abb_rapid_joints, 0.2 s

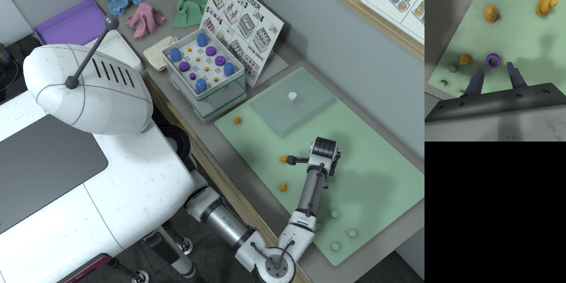R joints 86 84 -97 120 81 -87 69, 614 -179 82, 1 0 -100, 56 83 0, 51. Torso joints 662. Base. Camera 175 -487 1261, 19 47 -86, 83 -55 -12
MoveAbsJ [86.4,83.6,-97.1,120.4,80.8,-86.9,68.8], vmax, fine, tool0;
g_MoveTo 50.5;
Set_torso [662.4];
Set_base [0.0,0.0,0.0];

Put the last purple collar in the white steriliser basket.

MoveAbsJ [86.7,82.8,-98.4,119.9,79.1,-86.1,68.3], vmax, fine, tool0;
Set_base [-0.1,0.1,0.0];
